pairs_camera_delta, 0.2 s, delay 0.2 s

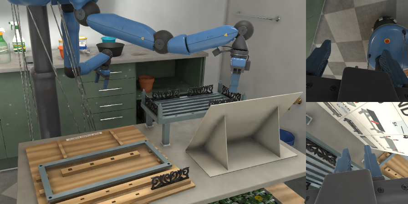R 316 -53 1163, -9 96 28, -21 25 -94, 28. L -371 -125 2090, -26 88 40, 67 47 -58, 94. Base. Camera 1492, 2 -93 -37

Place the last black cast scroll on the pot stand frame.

R: position x=-33 y=+0 z=-101 rotation rx=-2.7 ry=+28.8 rz=+3.6 | L: position x=+0 y=+0 z=+0 | base forward=+0 left=+0 turn_left=+0.0
